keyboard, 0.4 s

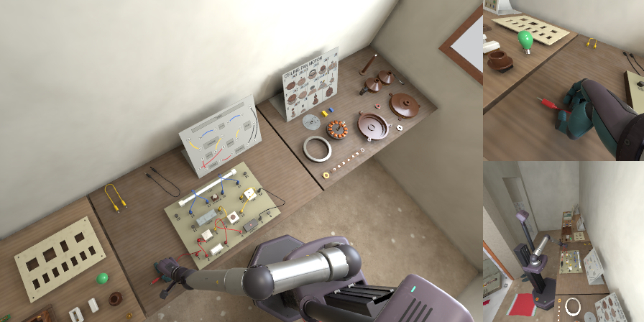R -246 1324 1, -31 91 -28, -68 -1 73, 7, tips 18 31 106, 18 63 108, 7 43 74, -10 40 65, -21 39 58. Base. Camera 1323, 8 91 40, 100 -9 0

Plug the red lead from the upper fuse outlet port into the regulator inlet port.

> s1 k1 j1 little 0 0 1
